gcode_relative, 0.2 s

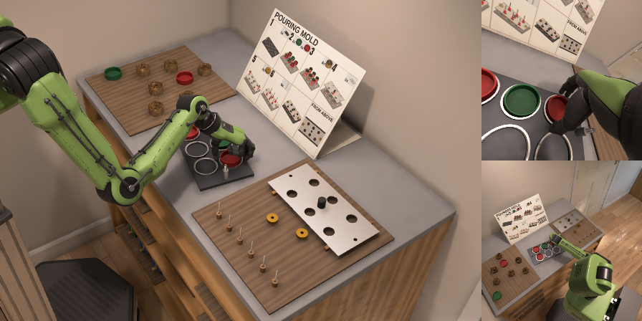R 492 -371 35, -1 0 -100, 71 -71 0, 70, tips 14 4 124, 24 88 126, 6 90 125, -10 40 64. Base. Camera -395 -1099 1120, 57 44 -69, 62 -78 1

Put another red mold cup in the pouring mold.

G91 G1 X0.0 Y0.0 Z0.0 A0.0 B0.0 C0.0 S67.1
M100 (thumb) 0.4 1.4 -0.1
M100 (middle) 0.0 -1.0 0.0
M100 (ring) 0.0 -0.3 1.1
